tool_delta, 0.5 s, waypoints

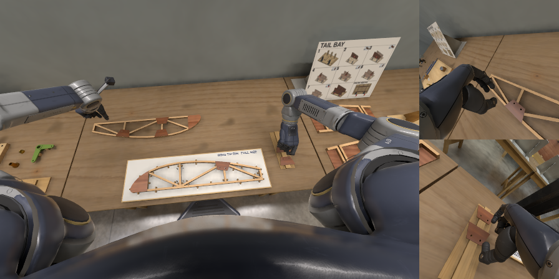R 352 668 305, 0 100 0, 9 0 -100, 30, tips 16 16 107, 16 78 108, 6 44 74, -10 40 66, -21 39 59. L -473 566 405, 0 100 0, 87 0 -49, 18, tips 15 -30 124, 24 -64 125, 6 -64 125, -9 -40 66, -21 -39 59. Base. Head -6 63. Camera 717, 0 89 45, 100 0 0

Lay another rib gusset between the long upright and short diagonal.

R510498542500500499500t499500501i500500500m500500500r500500500l500500500 L500500500500500500501t500500500i500500500m500500500r500500500l500500501 B500500500
